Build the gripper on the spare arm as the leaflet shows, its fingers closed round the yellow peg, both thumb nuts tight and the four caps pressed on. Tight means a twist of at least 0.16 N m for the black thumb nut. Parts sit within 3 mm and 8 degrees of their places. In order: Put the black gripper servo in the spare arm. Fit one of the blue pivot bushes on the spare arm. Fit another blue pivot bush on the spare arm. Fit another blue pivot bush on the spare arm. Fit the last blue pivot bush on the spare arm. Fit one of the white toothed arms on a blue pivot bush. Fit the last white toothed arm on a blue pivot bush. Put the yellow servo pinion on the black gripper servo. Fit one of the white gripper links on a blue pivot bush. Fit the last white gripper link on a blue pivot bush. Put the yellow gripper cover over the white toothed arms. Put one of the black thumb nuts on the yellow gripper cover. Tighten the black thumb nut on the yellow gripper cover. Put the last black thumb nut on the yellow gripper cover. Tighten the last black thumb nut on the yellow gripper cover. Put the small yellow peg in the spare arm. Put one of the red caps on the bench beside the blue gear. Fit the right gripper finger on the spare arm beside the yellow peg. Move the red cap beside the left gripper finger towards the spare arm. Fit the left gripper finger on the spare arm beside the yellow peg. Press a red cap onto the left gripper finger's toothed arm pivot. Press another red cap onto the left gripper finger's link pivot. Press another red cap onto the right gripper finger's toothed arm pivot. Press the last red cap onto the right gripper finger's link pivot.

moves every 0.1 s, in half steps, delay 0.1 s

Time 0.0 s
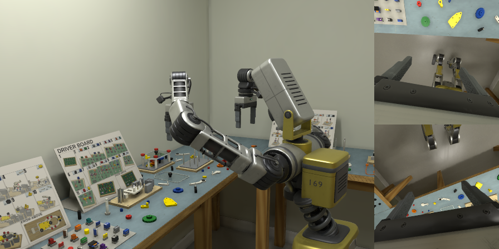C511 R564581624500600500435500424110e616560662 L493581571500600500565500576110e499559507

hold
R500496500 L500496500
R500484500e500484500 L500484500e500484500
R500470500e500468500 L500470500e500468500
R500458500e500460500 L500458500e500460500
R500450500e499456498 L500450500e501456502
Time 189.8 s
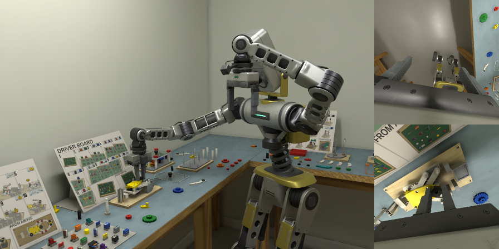C511 R442647638501600500585499553023e497600685 L545552533500600500450500587110e608530518

R496500501500610500500
R498500501500610500500
R498500501502608501500
R500500500500600500515e508518488
R500500500500562500510
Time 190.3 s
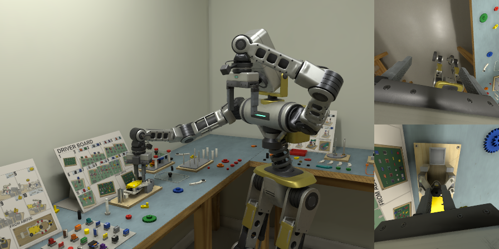C511 R442647638500600500590500456024e498603683 L545552533500600500450500587110e608530518

R500500500500522500500
hold
hold
hold
R500500500502454501500
R500500500500410500500
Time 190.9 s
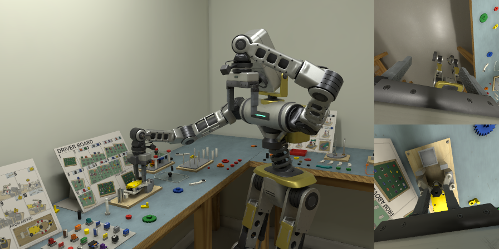C511 R442647638500600500588500452033e498603683 L545552533500600500450500587110e607530518

R500500500500396500500
R500500500500396500500
R500500500500396500500
R500500500500394500500
R501500498500394500500
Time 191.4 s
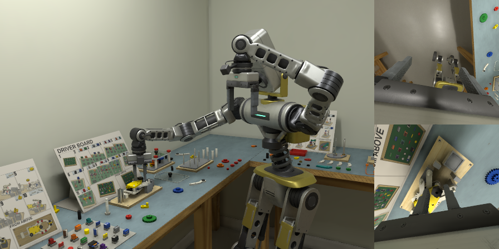C511 R442647639500600500588500547033e497599685 L545552533500600500450500587110e608530518

R500500500500396500500
R500500500500396500500
R500500500500396500500
R500502500500396500500
R499502502500394500500
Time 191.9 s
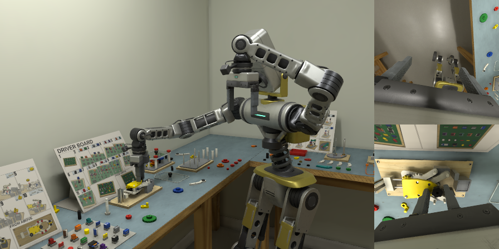C511 R442647638500600500497500600033e496596687 L545552533500600500450500587110e608530518

R499500502500394500500
R499498502500396500500e499496504
R500498500500396500500
R500500500500396500500
R500500500500396500500
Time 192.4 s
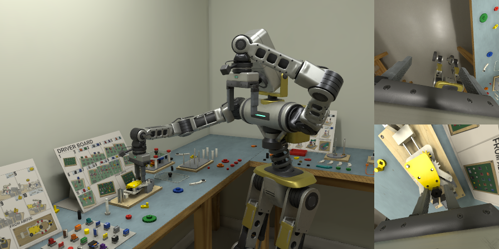C511 R442647639499600500414499551033e495594688 L545552533500600500450500587110e607530518

R500500500501396498500
R500500500501394498500
R501498498500394500500
R500498500500396500500
R500500500500396500500
